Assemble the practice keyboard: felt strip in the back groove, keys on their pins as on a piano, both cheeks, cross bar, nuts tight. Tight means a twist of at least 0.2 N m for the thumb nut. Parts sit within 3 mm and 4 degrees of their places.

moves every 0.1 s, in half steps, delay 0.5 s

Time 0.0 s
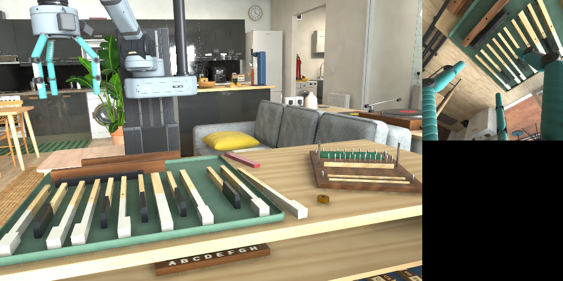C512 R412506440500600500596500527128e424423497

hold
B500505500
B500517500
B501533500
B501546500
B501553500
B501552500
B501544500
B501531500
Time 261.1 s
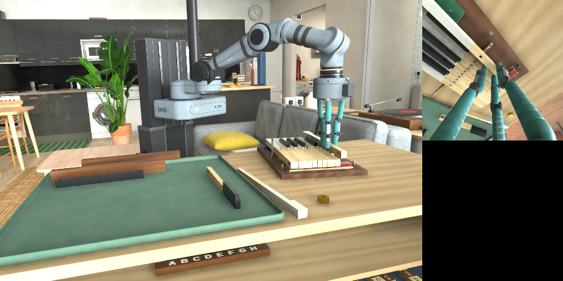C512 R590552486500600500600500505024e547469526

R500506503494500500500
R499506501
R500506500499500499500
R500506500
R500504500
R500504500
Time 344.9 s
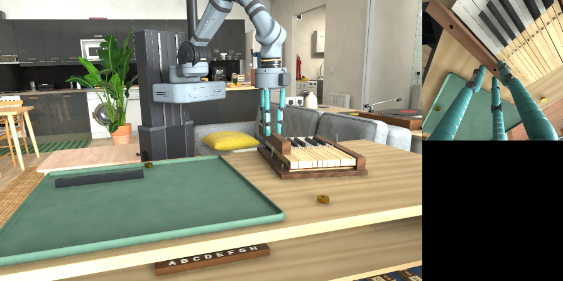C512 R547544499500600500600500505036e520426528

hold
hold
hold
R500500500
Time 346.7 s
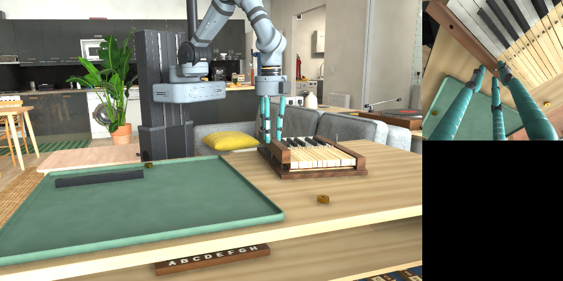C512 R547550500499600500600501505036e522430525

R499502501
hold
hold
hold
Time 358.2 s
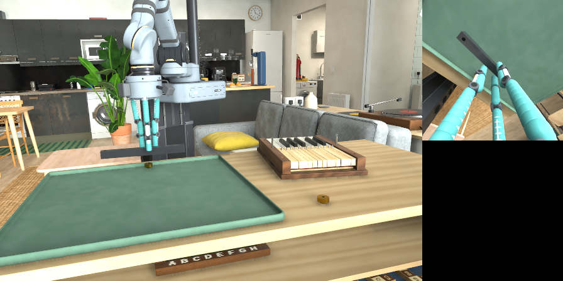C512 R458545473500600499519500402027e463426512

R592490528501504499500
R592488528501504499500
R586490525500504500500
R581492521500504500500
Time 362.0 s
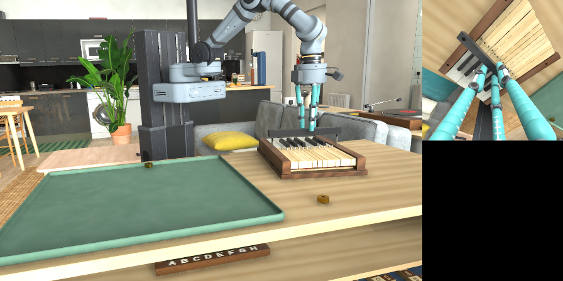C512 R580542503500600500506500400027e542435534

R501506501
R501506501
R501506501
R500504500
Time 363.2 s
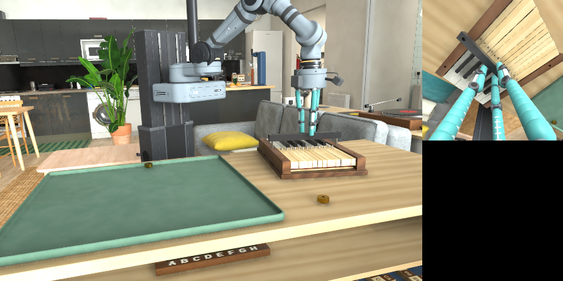C512 R580546503500600500506500400027e543437533

R503504500
R501504499
R501506499
R501508499
R500508500
R500506500
R500508500
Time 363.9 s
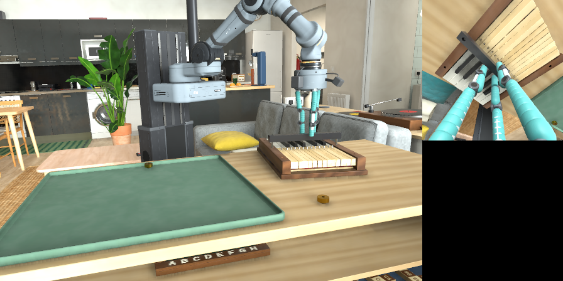C512 R580546503500600500506500400027e543437533

R500508500
R500508500
R499508501
R499506501
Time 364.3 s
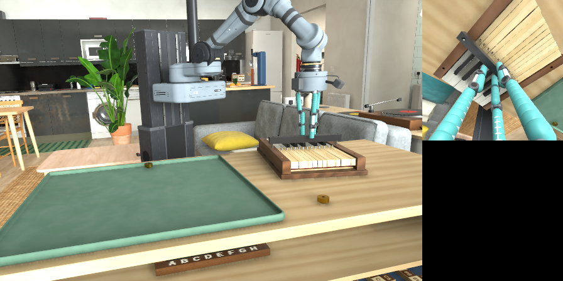C512 R580548503500600500506500400027e544438533

R500506500
hold
R500502500
R500502500
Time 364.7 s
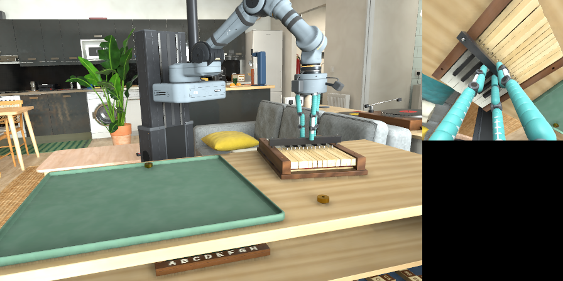C512 R580549502500600500506500400027e544439532

hold
hold
hold
R500500500
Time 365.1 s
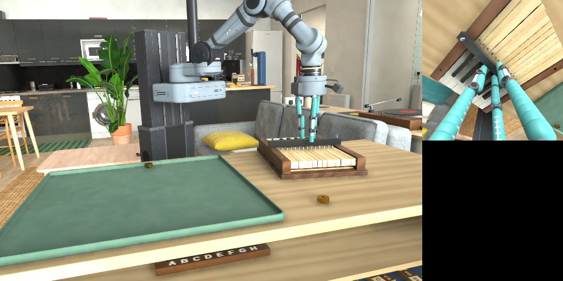C512 R580551503500600500506500400027e545440532

R500502500
hold
hold
R500502500500500500514
R500502500500500500512
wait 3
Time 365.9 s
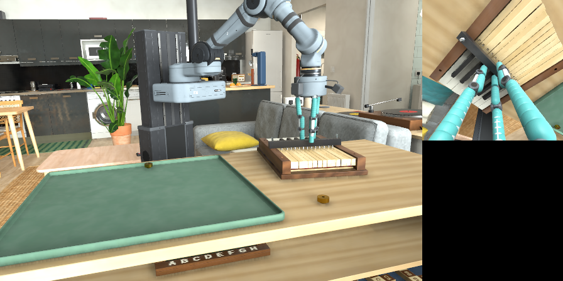C512 R580551503500600500506500400027e545440532

hold
hold
hold
R500494500
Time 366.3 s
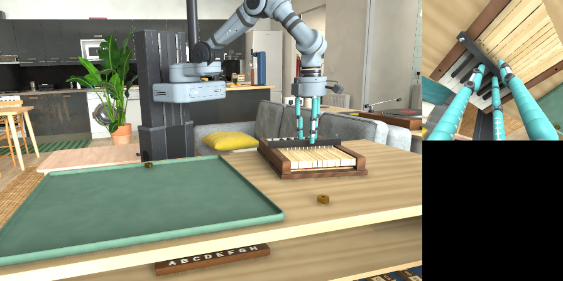C512 R580552503500600500506500400039e545440532

R501486499
R501478499
R496474499
R477472498501490501500
R456470495501478501500e459472494
R440476494501470501500
R432486494501466501500
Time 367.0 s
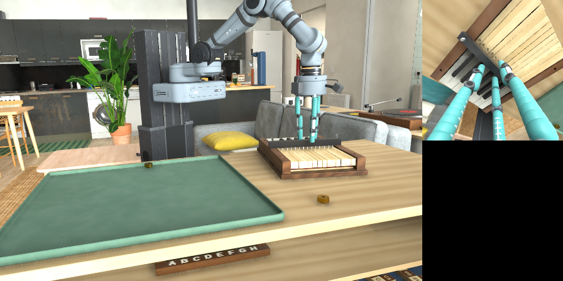C512 R580550502500600500505500400039e544439532

R432494497500462500500
R429500497500462500500
R425498496501462501500
R423496494501462501500
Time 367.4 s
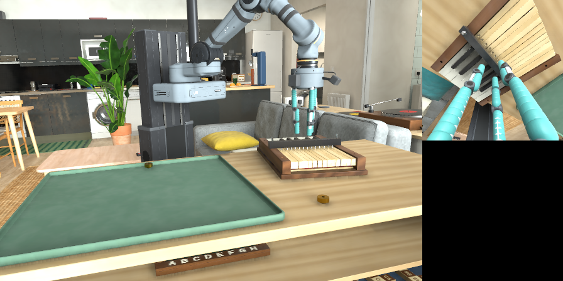C512 R574543502500600500516500401039e536433532

R426500494501462501500
R428502496501462501500
R428504496501462501500
R426504497501464501500
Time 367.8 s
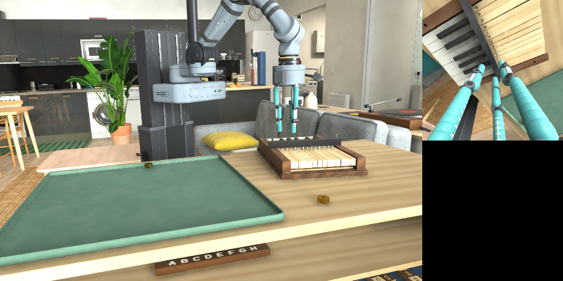C512 R558542501500600499544499410039e526427531

R426506500500464500500
R425508501500462500500
R426506497501462501500
R425504493501462501500
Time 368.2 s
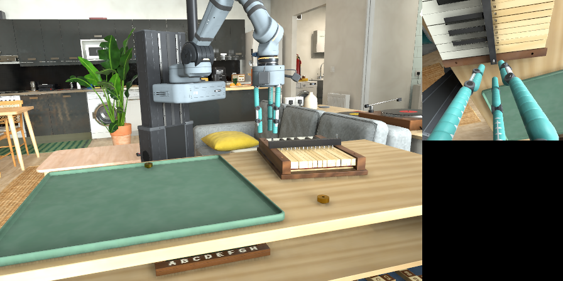C512 R542542500500600500568500427039e515423529

R427506490500462500500
R427508490500462500500
R426506491501462501500
R423504491500462503500
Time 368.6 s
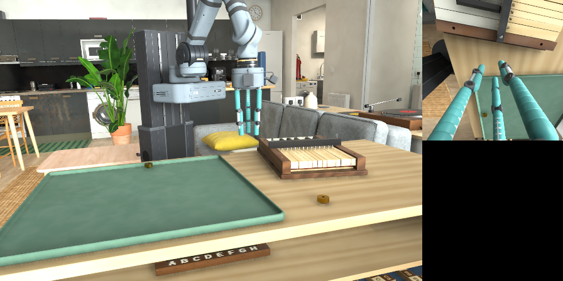C512 R525543500500600500586500449039e505421527

R423506494499462501500
R423506494500462500500
R425508496500462500500
R426508494500462500500
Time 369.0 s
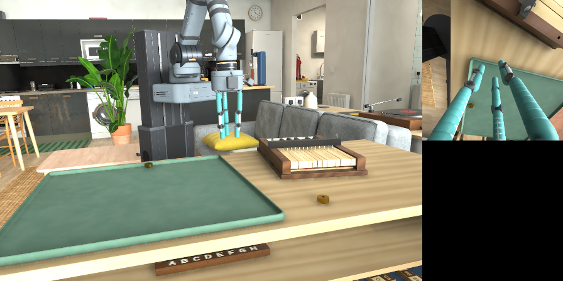C512 R511545499500600500596500473039e496420525

R428508496501462501500
R428508496501462501500
R428506496499462501500
R425506496499462501500
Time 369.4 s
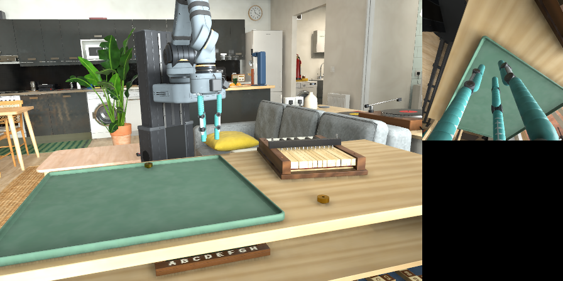C512 R495546497500600499600500502039e485419523

R423512491500464500500
R420520486500466500500
R414524483501466501500
R414524483499468501500
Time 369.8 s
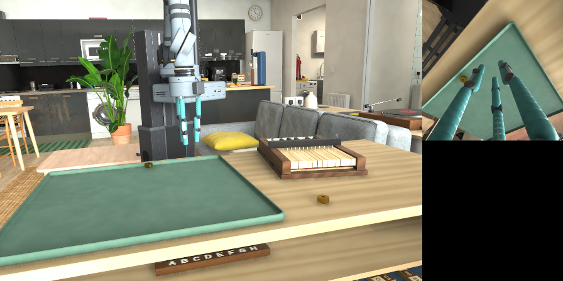C512 R479548497500600500595500530039e473420521

R436526490499476501500
R462526494499486501500
R487520496
R499512499
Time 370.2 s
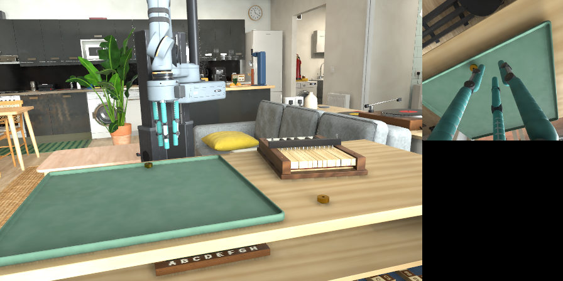C512 R459551495501600500582500558039e456424518

R501506501
R501502501500500500500
R500500500
hold
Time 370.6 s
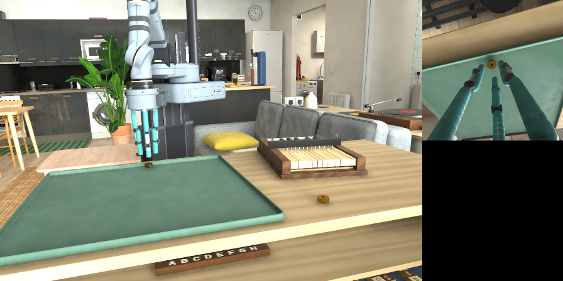C512 R447557493500600500572500570039e448428514

hold
R500504500500500500496
R499510501
R500516500
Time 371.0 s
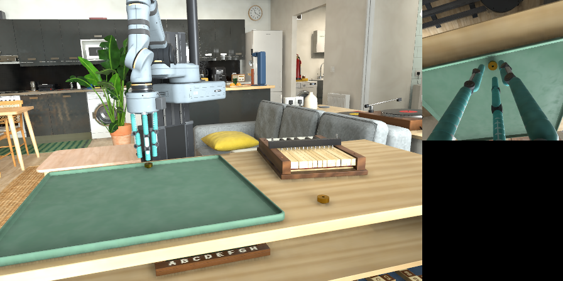C512 R447558493500600499571500570039e449429514

R500516500
R501516501
R501514501
R500514503501500501500
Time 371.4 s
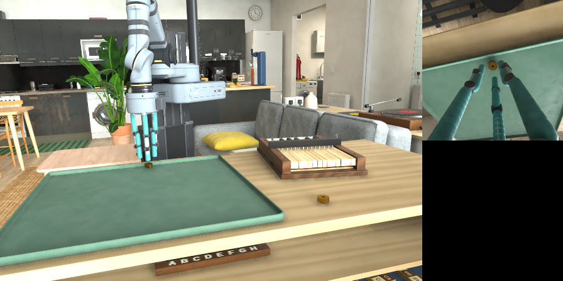C512 R447559493500600500571500570036e449429514

R499512501
R500510500500500500500
R500510500
R500508500
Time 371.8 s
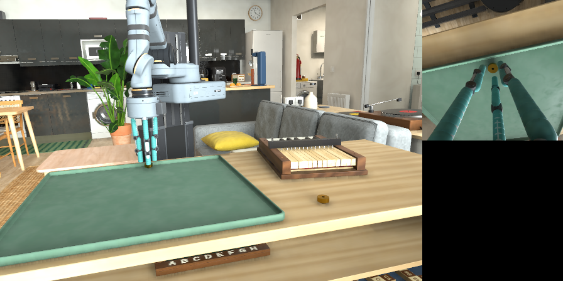C512 R447562493500600500571500570035e448432511

R500504500
R500502500
hold
hold
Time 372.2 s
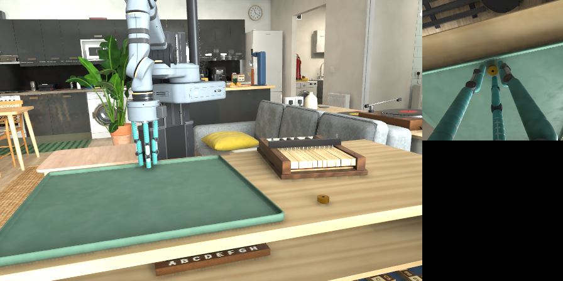C512 R447565493500600500571500570035e449434509

R500500500500500500480
hold
hold
hold
hold
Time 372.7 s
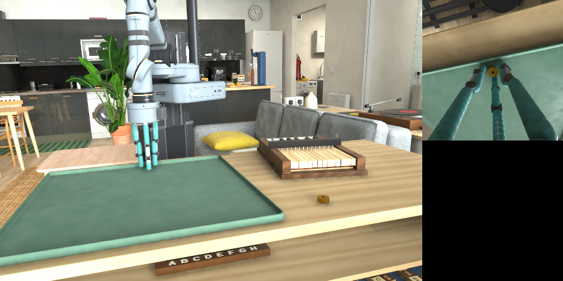C512 R447566493500600500571500570035e448435508

hold
hold
hold
hold
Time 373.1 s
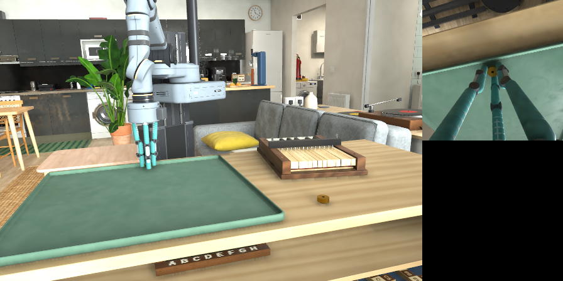C512 R447566493500600500571500570025e448435508

hold
R500492500
R500484500
R499476499
R503472500500498500500
R526466502500486500500
